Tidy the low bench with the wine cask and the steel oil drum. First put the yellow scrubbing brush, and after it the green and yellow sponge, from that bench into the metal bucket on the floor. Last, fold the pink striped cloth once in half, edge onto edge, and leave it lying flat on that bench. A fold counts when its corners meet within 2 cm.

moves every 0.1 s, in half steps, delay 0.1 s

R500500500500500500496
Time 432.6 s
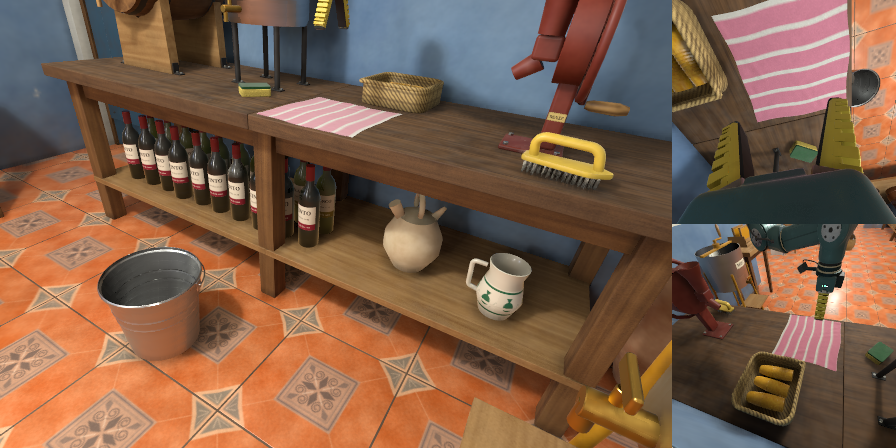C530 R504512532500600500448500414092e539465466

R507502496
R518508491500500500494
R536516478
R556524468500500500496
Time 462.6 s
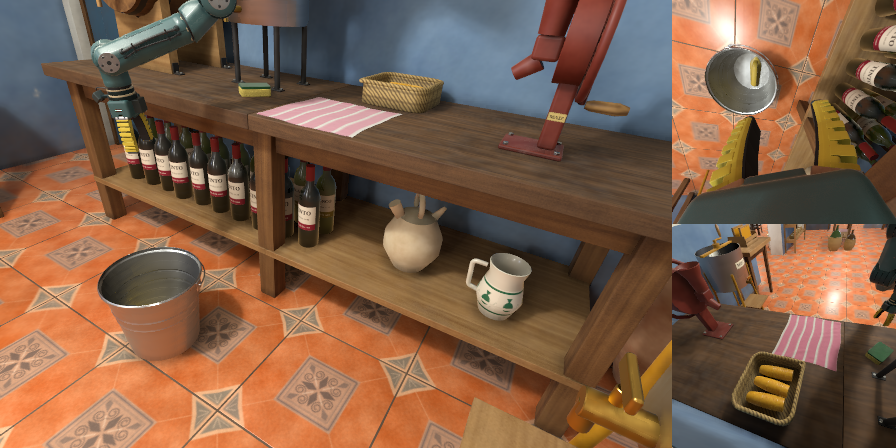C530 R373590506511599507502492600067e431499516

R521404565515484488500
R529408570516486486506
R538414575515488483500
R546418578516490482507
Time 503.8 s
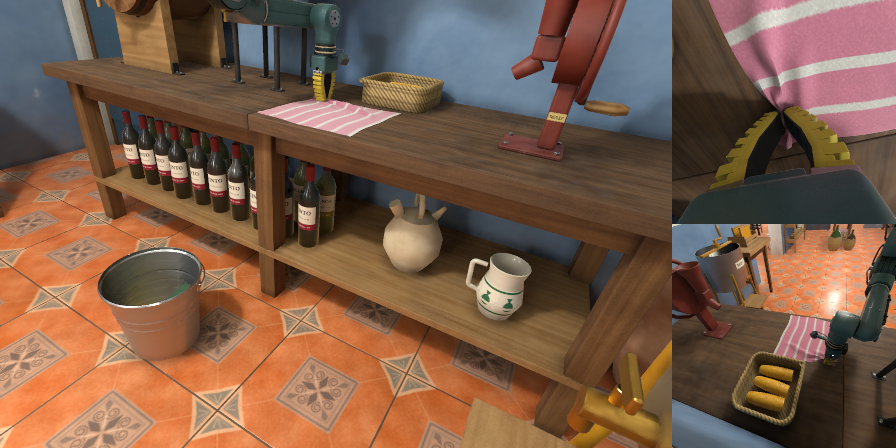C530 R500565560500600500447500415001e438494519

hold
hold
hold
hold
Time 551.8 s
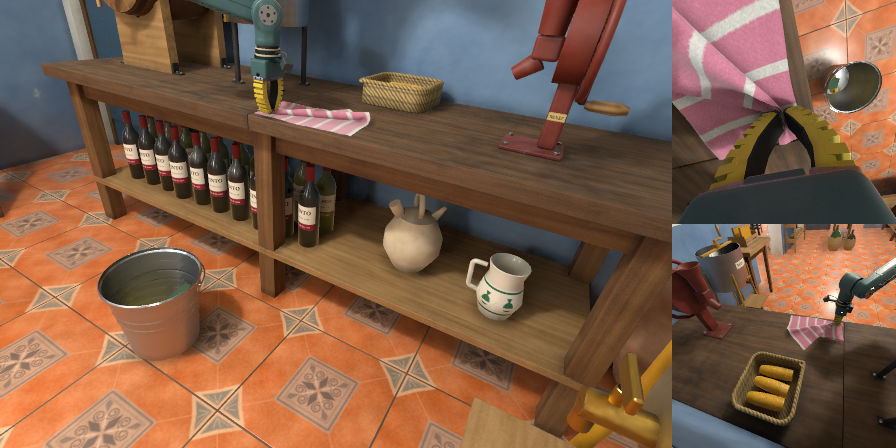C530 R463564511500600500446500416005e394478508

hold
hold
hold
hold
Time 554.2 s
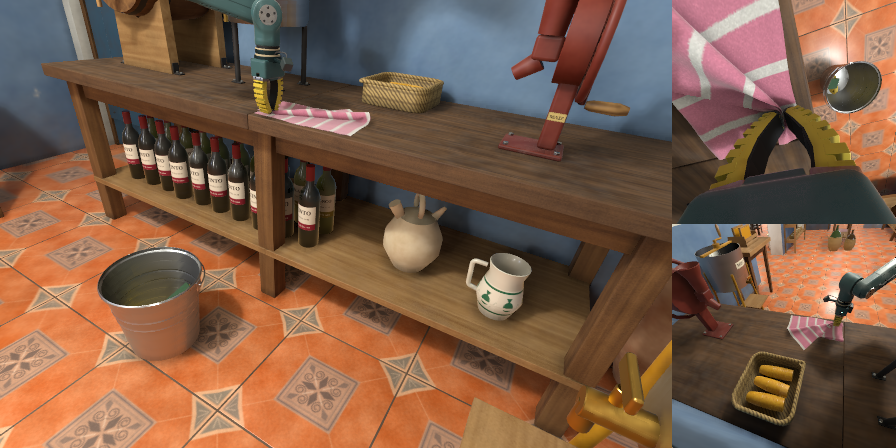C530 R463564511500600500446500416005e394478508

hold
hold
hold
hold
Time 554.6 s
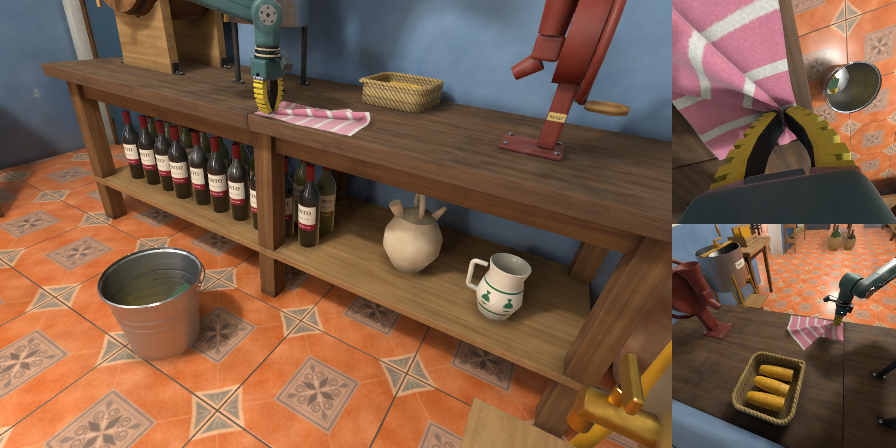C530 R463564511500600500446500416005e394478508

hold
hold
hold
hold
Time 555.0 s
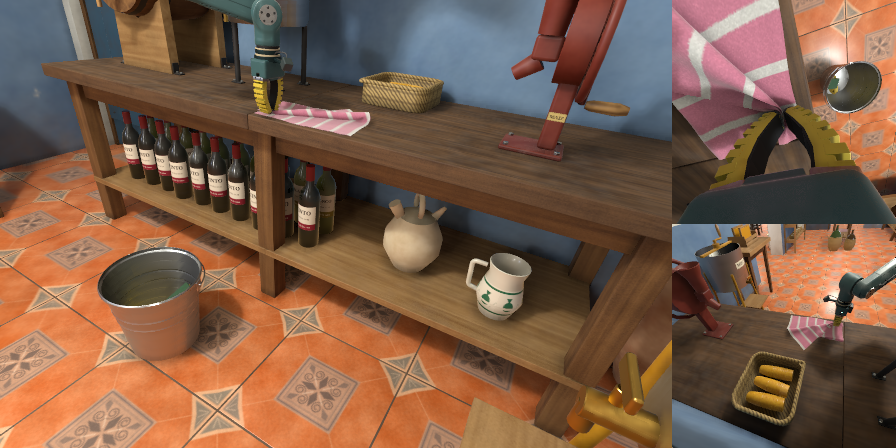C530 R463564511500600500446500416005e394478508

hold
hold
hold
hold
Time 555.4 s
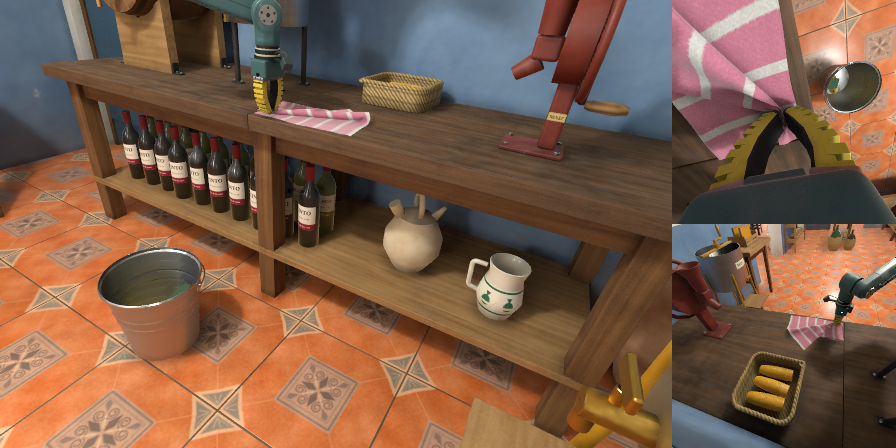C530 R463564511500600500446500416005e394478508

hold
hold
hold
hold
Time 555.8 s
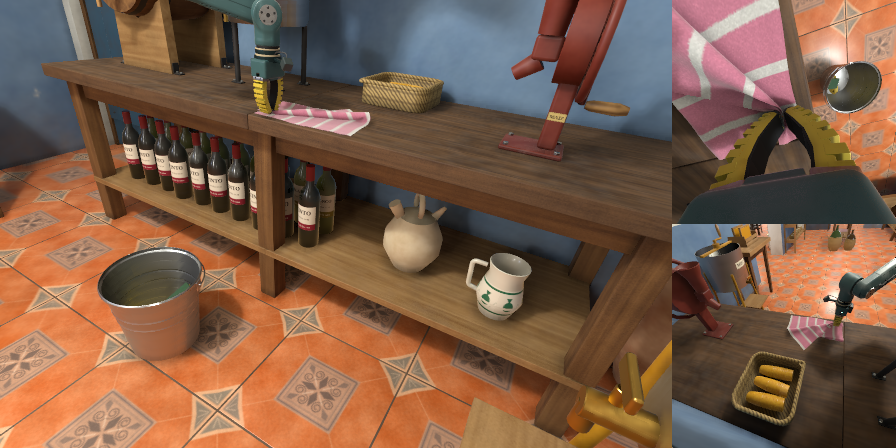C530 R463564511500600500446500416005e394478508

hold
hold
hold
hold
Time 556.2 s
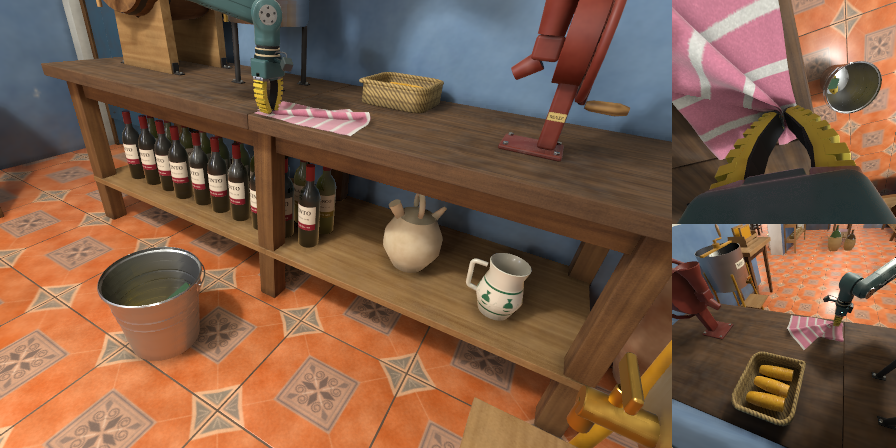C530 R463564511500600500446500416005e394478508

hold
hold
hold
hold
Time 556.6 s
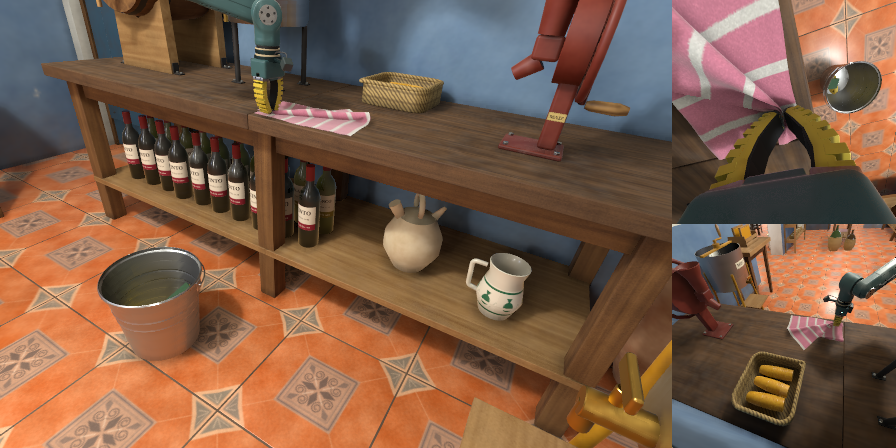C530 R463564511500600500446500416005e394478508

hold
hold
hold
hold
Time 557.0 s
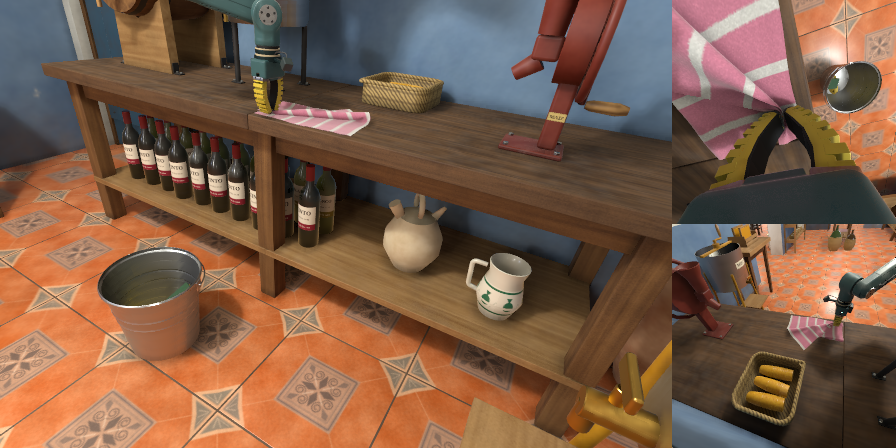C530 R463564511500600500446500416005e394478508

R502490501
R502478501501500498500
R501468503504500498500
R501460503507500497495
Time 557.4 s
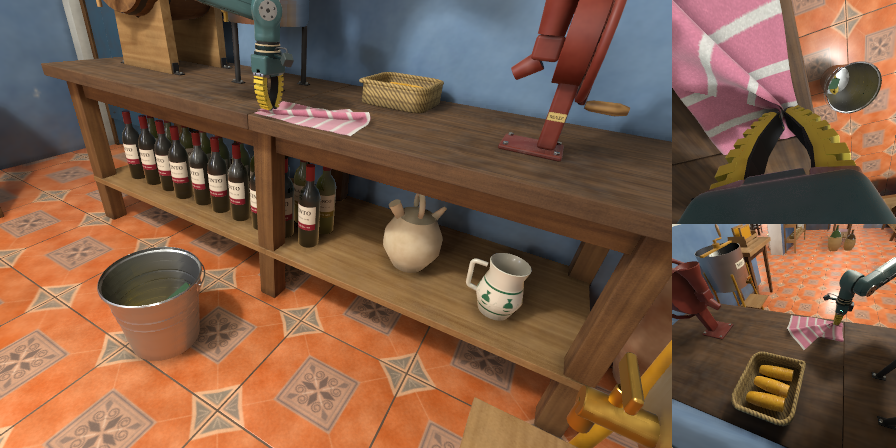C530 R464561511501600500446501416005e393477508

R503456502508498495500
R502472501
R500492500503500499500
Re495516504
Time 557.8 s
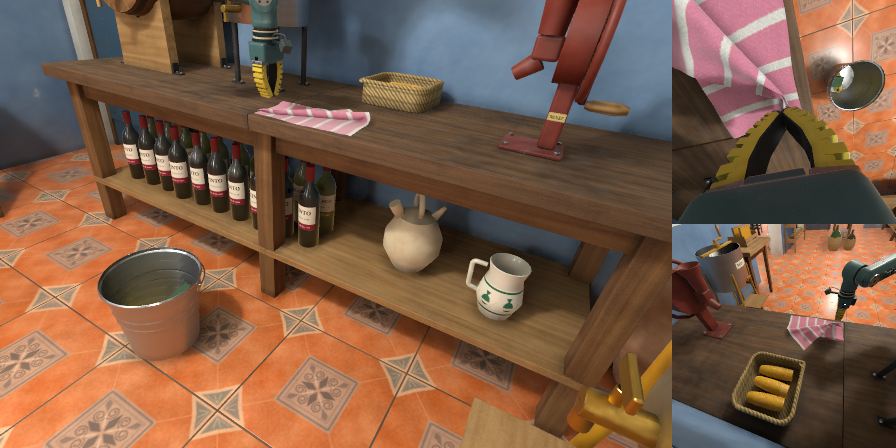C530 R464554511503600505447506415000e390474511

Re496516500
Re496512495
Re498512496
hold
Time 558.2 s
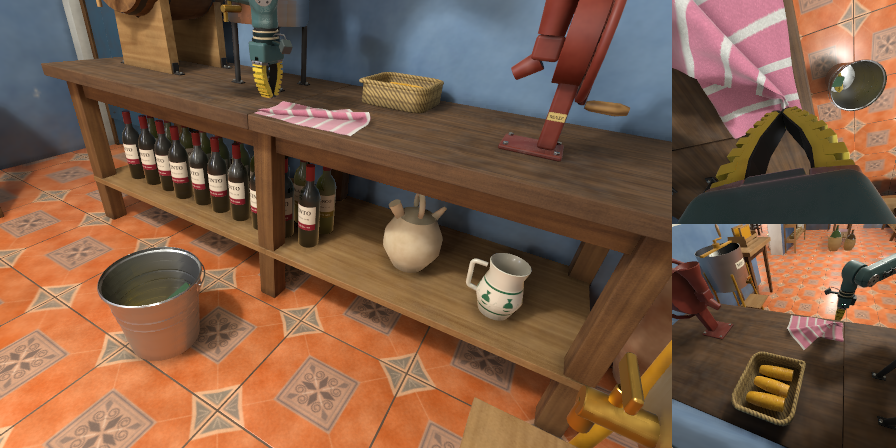C530 R464554511503600505447506416000e390475512

hold
R500502500500500500510
R500504500499500502519
R501506498497498501500
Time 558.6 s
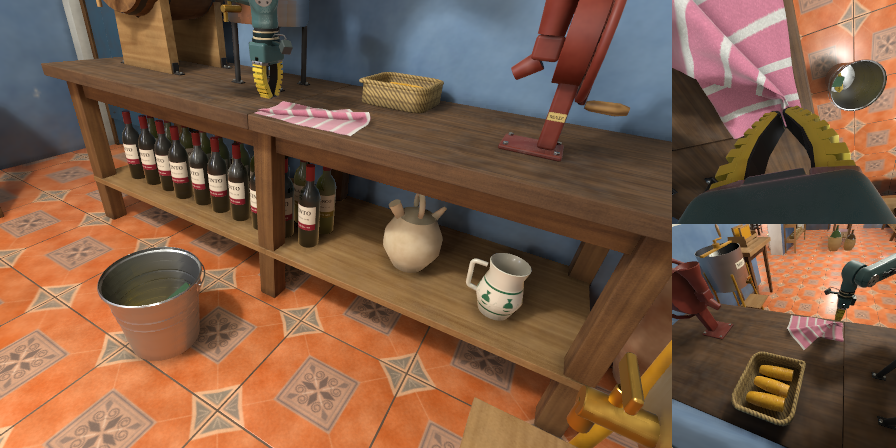C530 R464554511503600505447506416008e390475512

R503508499497496501513
R503510499496496502500
R504512500495498504500
R504514500496498502500
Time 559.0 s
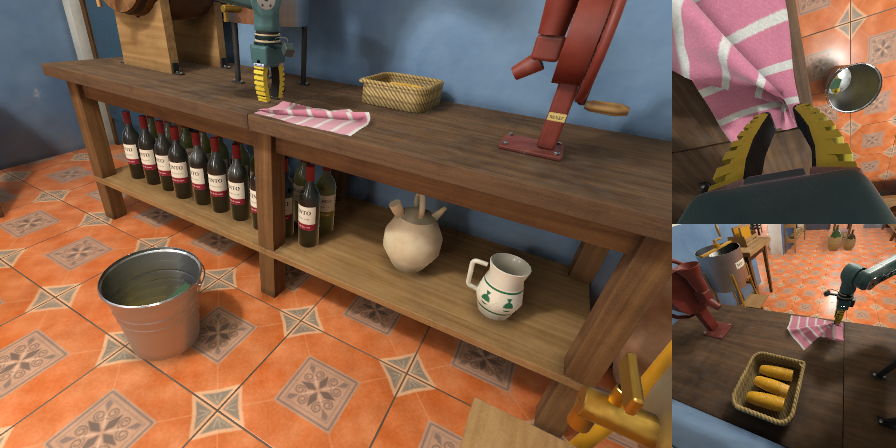C530 R465556511502600503449503414028e391476511

R503516499496496502500
R500520500
R500522500
R500522500
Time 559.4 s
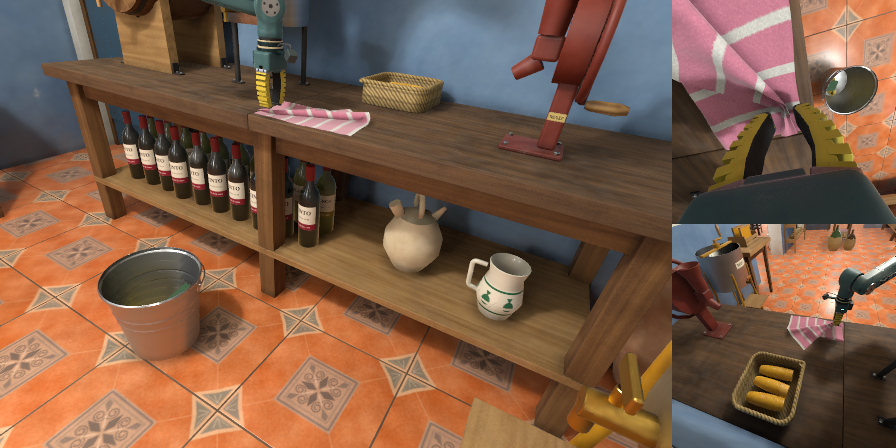C530 R465560511500600500450500413028e394478509

R502518501
R500514500
R500508500
R500504500
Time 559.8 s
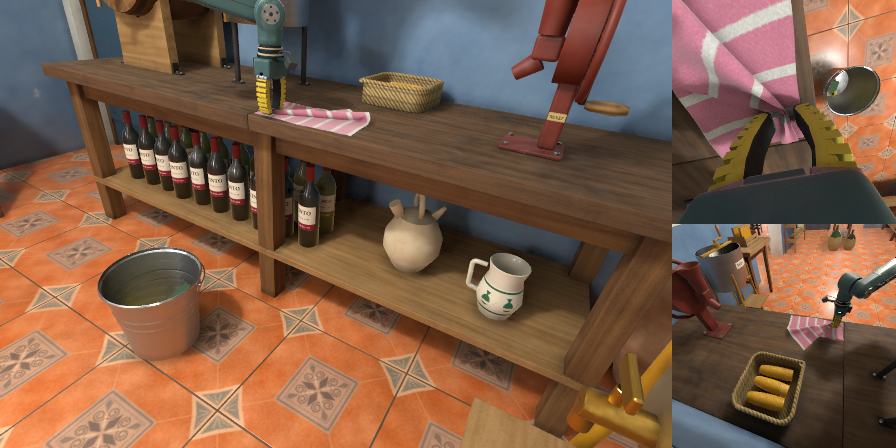C530 R465564511500600500450500413028e395479509

hold
hold
R500500500500500500472
hold
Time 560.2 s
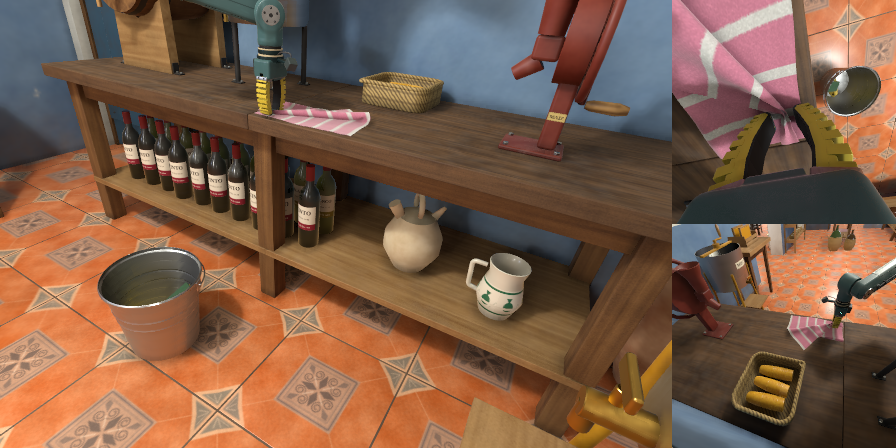C530 R465564511500600501450500413028e395479509

hold
hold
hold
hold
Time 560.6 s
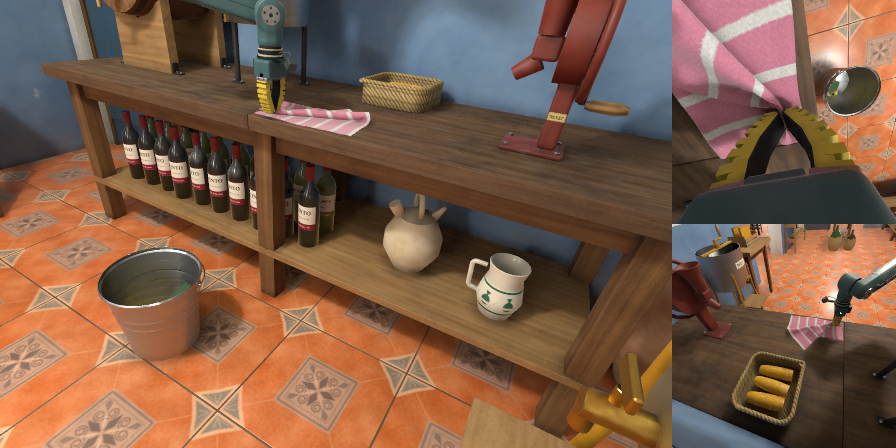C530 R465564511500600501450500413001e395479509

hold
hold
hold
hold
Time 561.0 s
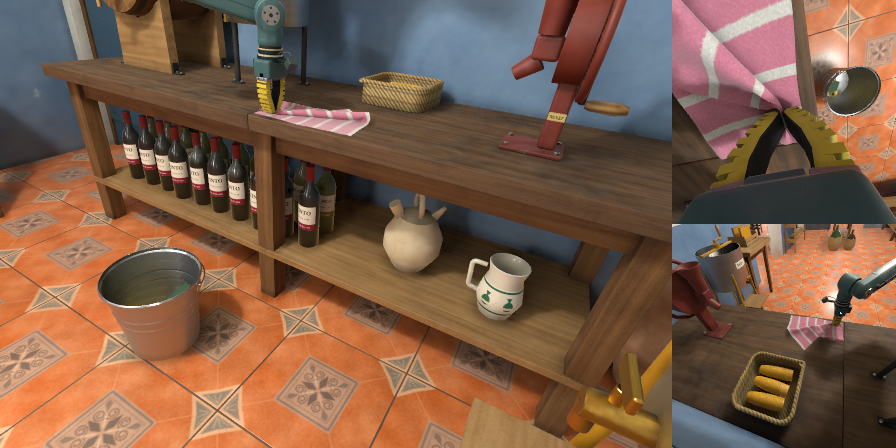C530 R465564511500600501450500413000e395479509

hold
hold
hold
hold
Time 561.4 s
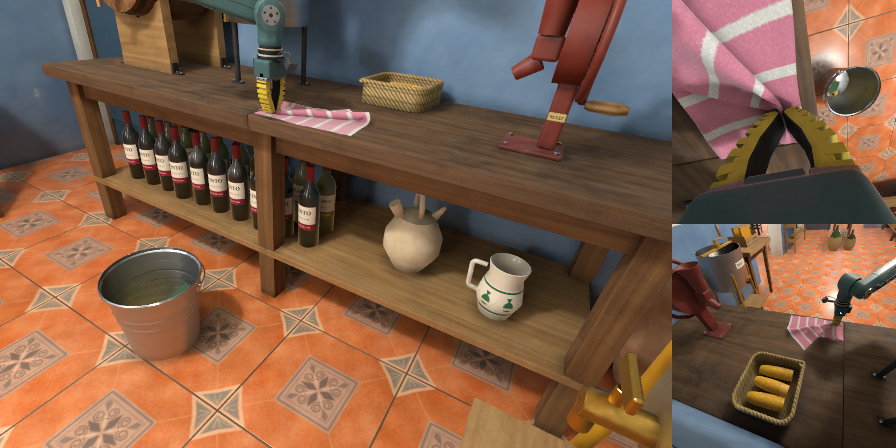C530 R465564511500600501450500413000e395479509

hold
hold
hold
hold
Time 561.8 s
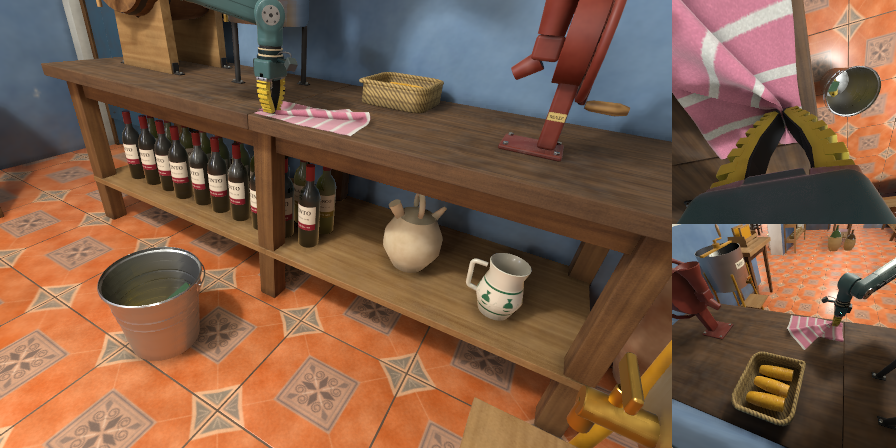C530 R465564511500600501450501413000e395479509

hold
hold
hold
hold
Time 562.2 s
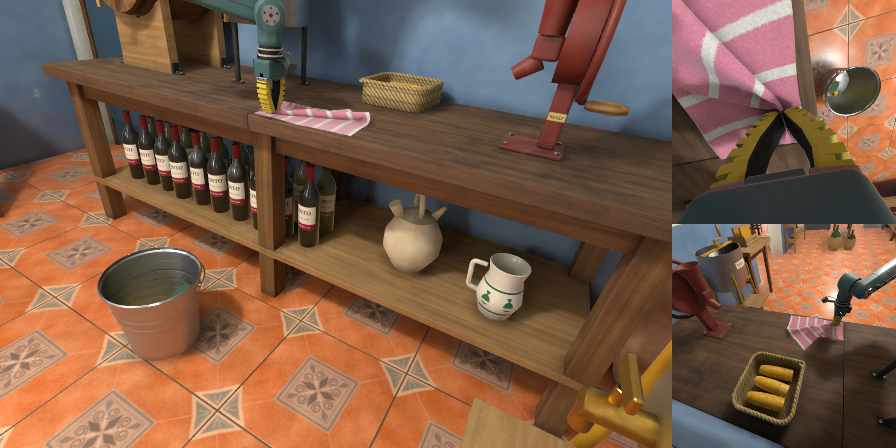C530 R465564511500600501450500413000e395479509

hold
hold
hold
hold
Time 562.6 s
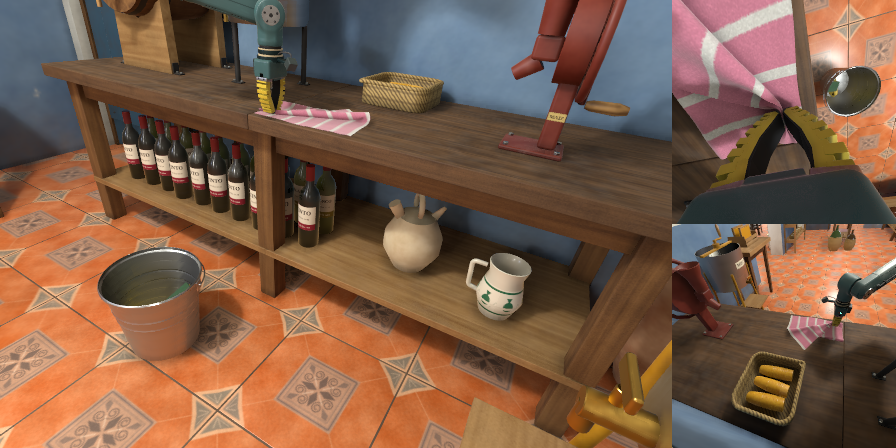C530 R465564511500600500450500413001e395479509

hold
hold
hold
hold
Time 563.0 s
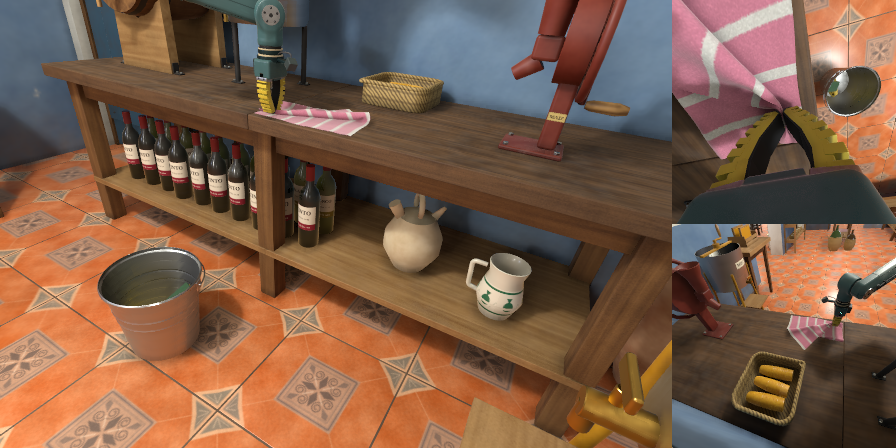C530 R465564511500600501450501413001e395479509

hold
hold
hold
hold
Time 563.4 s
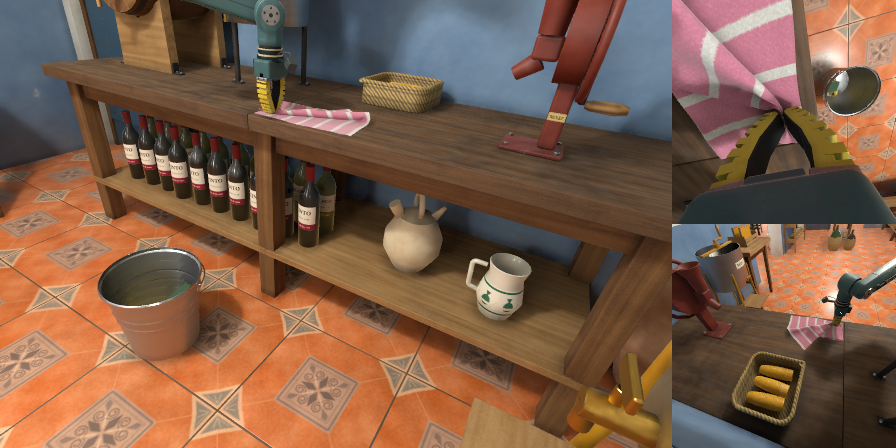C530 R465564511500600501450500413001e395479509

hold
hold
hold
hold
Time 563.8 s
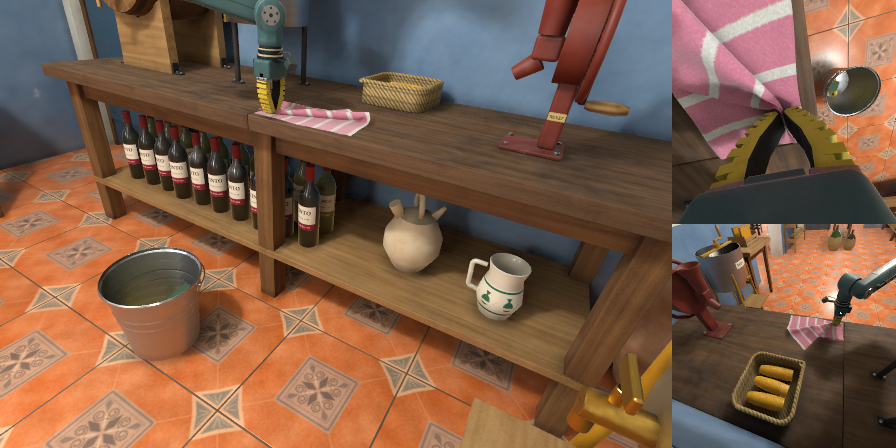C530 R465564511500600500450500413001e395479509

hold
hold
hold
hold
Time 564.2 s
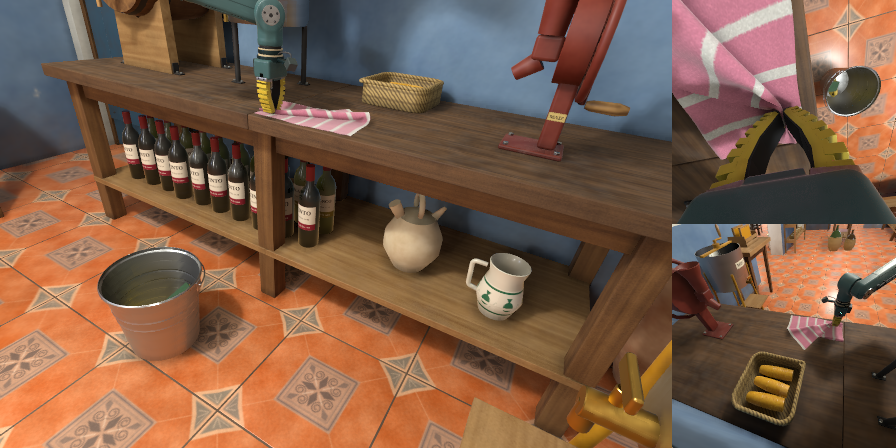C530 R465564511500600501450500413001e395479509

hold
hold
hold
hold
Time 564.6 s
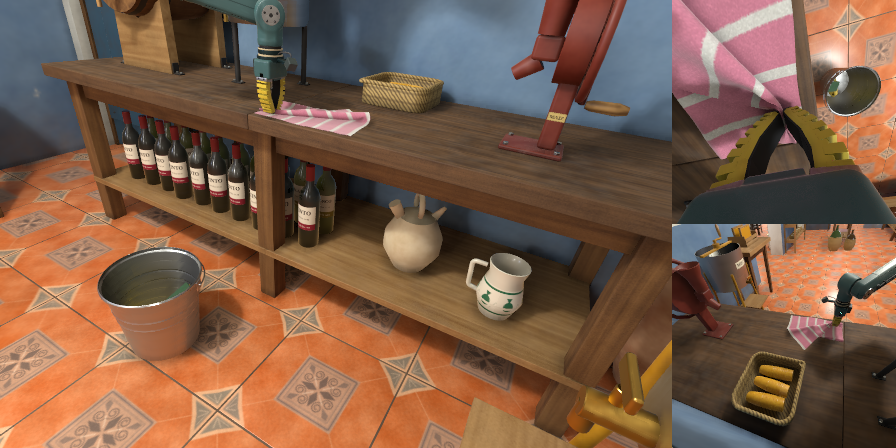C530 R465564511500600501450500413001e395479509

hold
hold
hold
hold
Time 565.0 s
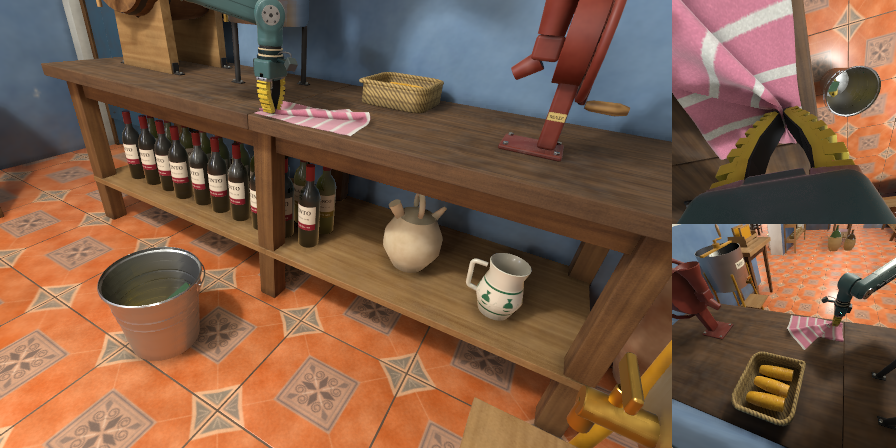C530 R465564511500600501450500413001e395479509

hold
hold
hold
hold
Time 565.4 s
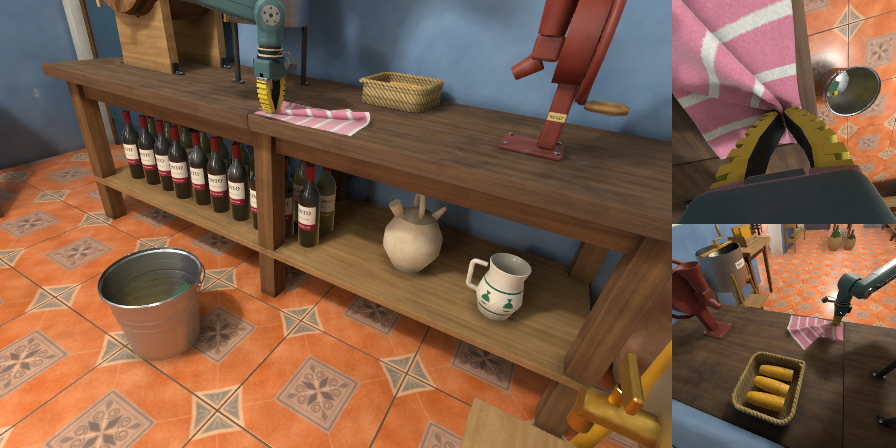C530 R465564511500600500450500413001e395479509

hold
hold
hold
hold
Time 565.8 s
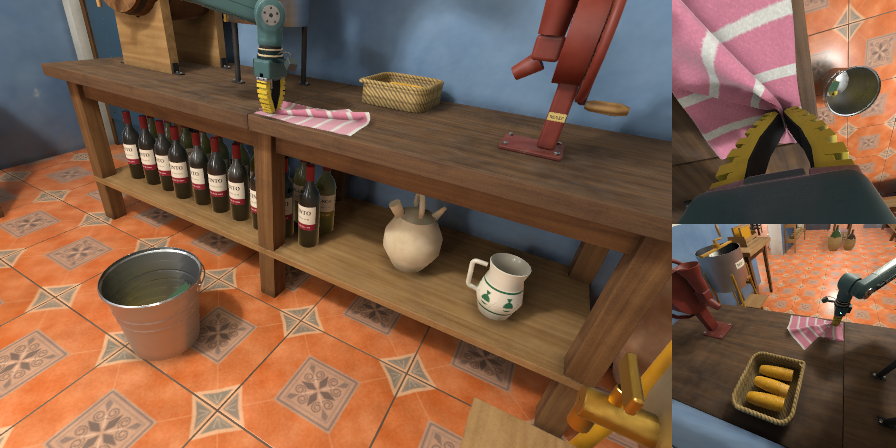C530 R465564511500600500450500413001e395479509

R500496500
R500492500
R502486501
R502480501
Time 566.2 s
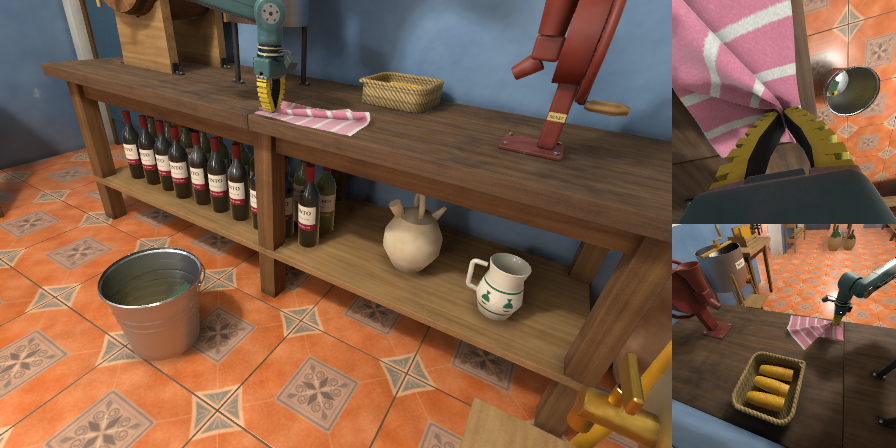C530 R465563511500600501450500413001e395479509

R502474504498498499500
R501468503
R503468502
R501472503
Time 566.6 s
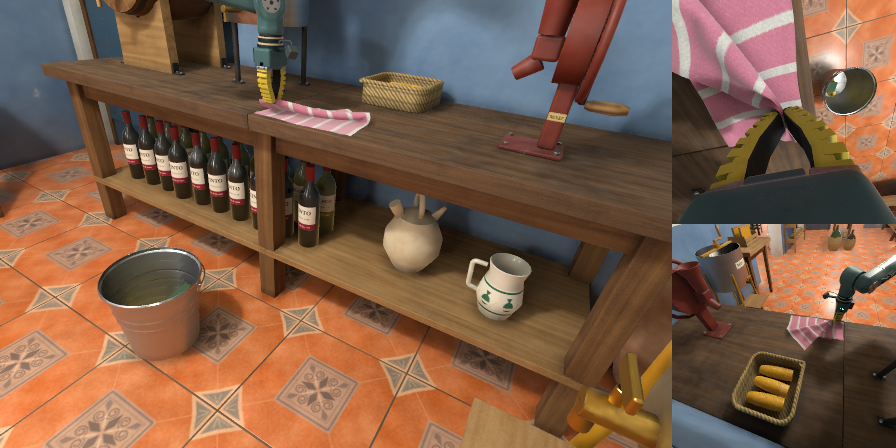C530 R466556511501600500451500413001e394477507

R501480503
R501486503
Re500512500
hold
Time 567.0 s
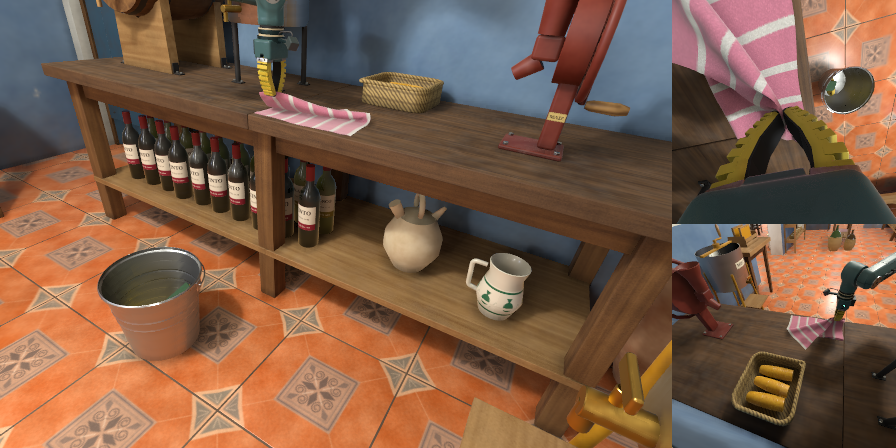C530 R466552512501600500451500413001e393476506

hold
hold
hold
hold
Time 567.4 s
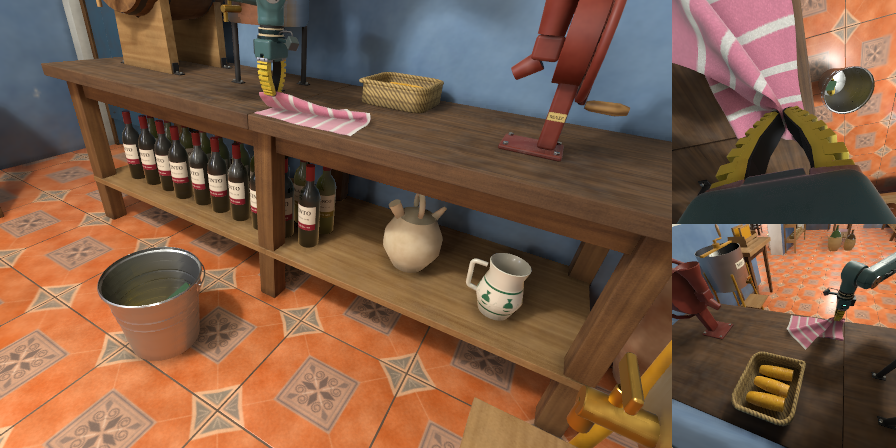C530 R466553512500600500451500413001e393477506

hold
hold
R499490497
R499482497
